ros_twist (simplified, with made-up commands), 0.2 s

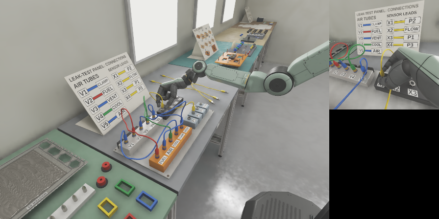R 809 149 923, -2 66 -75, 100 2 -1, 11, tips 20 34 149, 21 76 150, 8 53 79, -13 50 71. Base. Camera 374 808 1410, 45 -70 -55, -85 -53 -2

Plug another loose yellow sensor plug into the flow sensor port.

twist: {linear: {x: 0.000, y: 0.000, z: 0.000}, angular: {x: 0.00, y: 0.00, z: 0.00}}
gripper: {position: 0.013}
thumb: {thumb_x: 0.002, thumb_y: 0.007, thumb_z: 0.000}
index: {index_x: -0.001, index_y: -0.006, index_z: 0.001}
middle: {middle_x: 0.000, middle_y: 0.000, middle_z: 0.018}
ring: {ring_x: 0.000, ring_y: -0.005, ring_z: 0.016}
cmd_vel: {linear: {x: 0.000, y: 0.000}, angular: {z: 0.00}}
